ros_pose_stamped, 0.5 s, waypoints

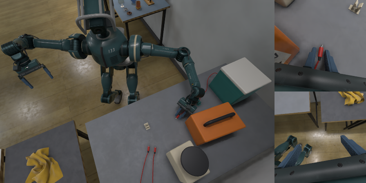R 393 -309 1096, 33 27 -90, 64 -77 0, 110. L 437 534 836, 48 -39 -79, -64 -77 0, 23. Base. Camera 761 347 1745, -47 -11 -88, -11 99 -6
right_pose: {position: {x: 0.3927, y: -0.3094, z: 1.0957}, orientation: {x: -0.918, y: -0.331, z: -0.205, w: 0.073}}
right_gripper: {position: 0.1100}
left_pose: {position: {x: 0.4370, y: 0.5338, z: 0.8357}, orientation: {x: 0.889, y: -0.321, z: 0.308, w: 0.109}}
left_gripper: {position: 0.0230}
base: {forward: 0.0000, left: 0.0000, turn_left: 0.000}

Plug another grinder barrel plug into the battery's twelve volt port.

right_pose: {position: {x: 0.3929, y: -0.3093, z: 1.0957}, orientation: {x: -0.918, y: -0.331, z: -0.205, w: 0.073}}
left_pose: {position: {x: 0.4372, y: 0.5341, z: 0.8347}, orientation: {x: 0.889, y: -0.320, z: 0.309, w: 0.108}}
left_gripper: {position: 0.0000}
base: {forward: 0.0000, left: 0.0001, turn_left: 0.000}
